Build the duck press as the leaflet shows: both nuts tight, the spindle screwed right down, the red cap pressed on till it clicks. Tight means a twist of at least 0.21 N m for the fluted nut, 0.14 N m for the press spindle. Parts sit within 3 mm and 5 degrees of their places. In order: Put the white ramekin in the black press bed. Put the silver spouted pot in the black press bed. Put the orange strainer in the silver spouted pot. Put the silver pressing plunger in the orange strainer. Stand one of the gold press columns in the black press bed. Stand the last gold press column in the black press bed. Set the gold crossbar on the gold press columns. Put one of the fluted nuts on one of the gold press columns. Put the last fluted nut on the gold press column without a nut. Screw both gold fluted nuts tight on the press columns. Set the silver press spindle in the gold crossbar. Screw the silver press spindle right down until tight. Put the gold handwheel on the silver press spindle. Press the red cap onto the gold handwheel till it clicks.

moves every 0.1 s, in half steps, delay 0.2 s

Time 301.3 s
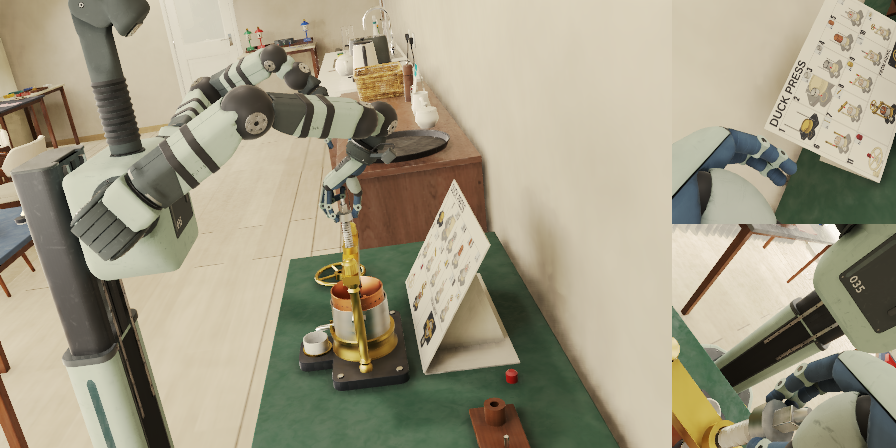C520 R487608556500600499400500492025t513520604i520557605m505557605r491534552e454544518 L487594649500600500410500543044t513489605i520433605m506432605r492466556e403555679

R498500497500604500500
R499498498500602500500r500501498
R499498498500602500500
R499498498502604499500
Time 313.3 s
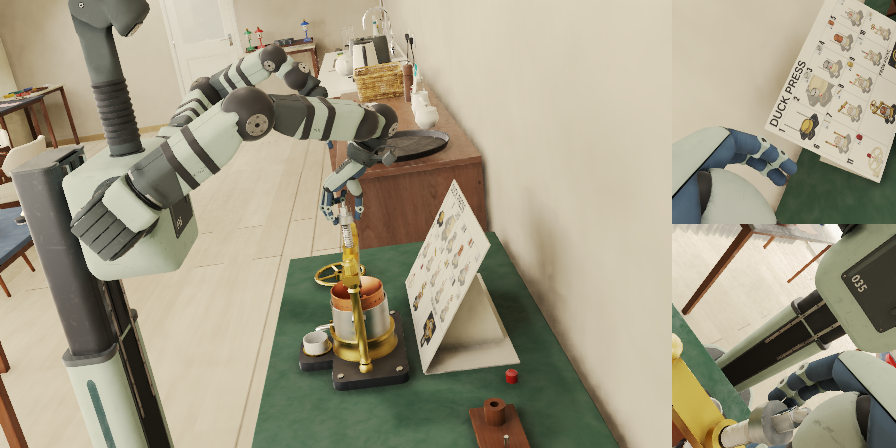C520 R487609556500600500401500489029t513518605i520559606m506559606r491534555e454545520 L487594649500600500410500543044t513489605i520433605m506432605r492466556e403555679

Rt500505499i500497499m500496499
Rt501513496i499492498m499491497r500500498
Rt502521493i498487496m499487495
Rt502523492i498487496m499487495r500500497
R498498497500524500500i499487496m500487495
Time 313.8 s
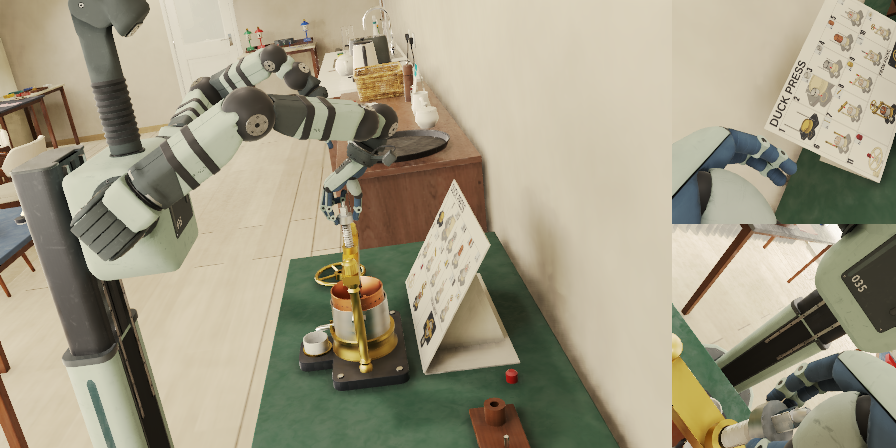C520 R487610556500600500401500489025t513520604i520557605m505558605r491534554e454545520 L487594649500600500410500543044t513489605i520433605m506432605r492466556e403555679

R498498497502566499500r500500498
R498500497502594499500r500500498
R498500497500602500500r500500498
R499498498500604500500
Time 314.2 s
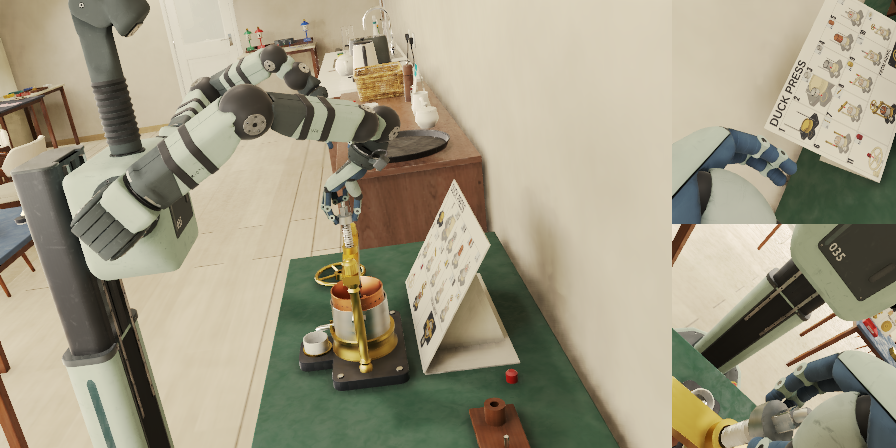C520 R487610556500600500405500531025t513521604i521557605m506558605r491534551e454542510 L487594649500600500410500543044t513489605i520433605m506432605r492466556e403555679

R499498498500604500500r500501498e477474414
R499500498500604500500
R499500498502604499500
R499498498502602499500r500501498
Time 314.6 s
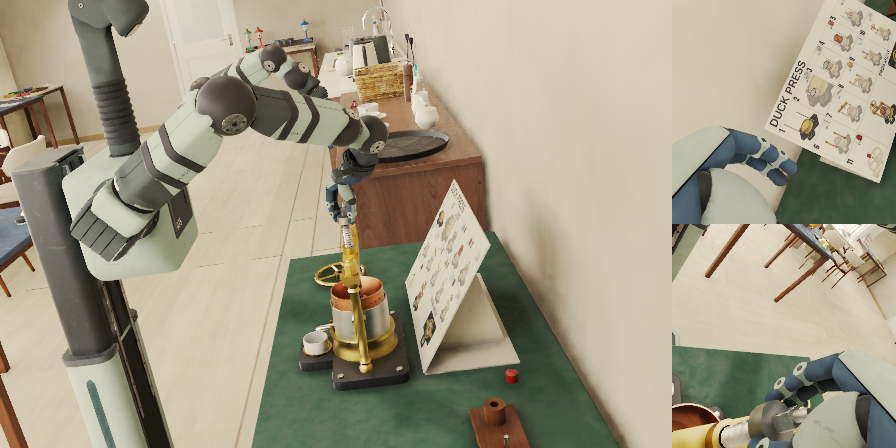C520 R487610556500600500464500593025t513520604i521557605m506558605r491535549e449535491 L487594649500600500410500543044t513489605i520433605m506432605r492466556e403555679

R499498498500604500500
R499500498500602500500
R499500498499600498500
R499500498499602498500t504523493r500501500e478466535
